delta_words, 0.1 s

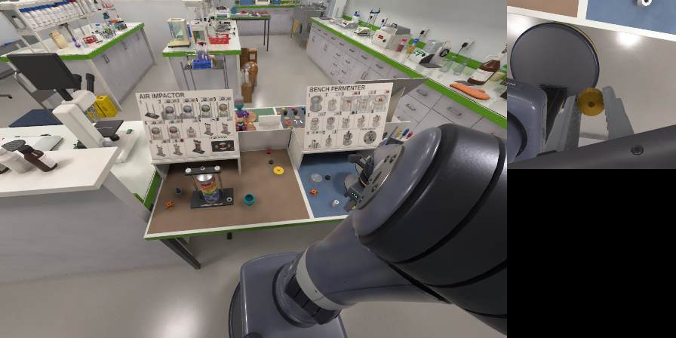R 320 494 274, 0 100 0, 85 0 52, 26. Base. Head -6 49. Camera 751, 0 75 66, 100 0 0

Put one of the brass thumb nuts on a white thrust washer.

R left 6 away 2 ccw 1 close 9 B500500500
